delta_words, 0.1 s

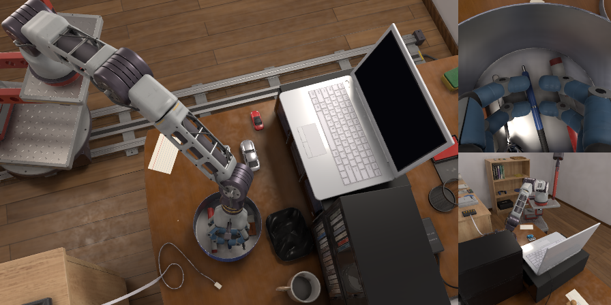R -1 1237 195, -10 90 -43, -99 -5 13, 10, tips 18 -13 131, 18 13 130, -18 13 130, -18 -13 130. Base. Camera 1254, 0 93 36, 100 0 0

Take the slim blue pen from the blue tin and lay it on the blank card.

R right 0 open 1t500499500i500500501m500500501r500500501 B500500500
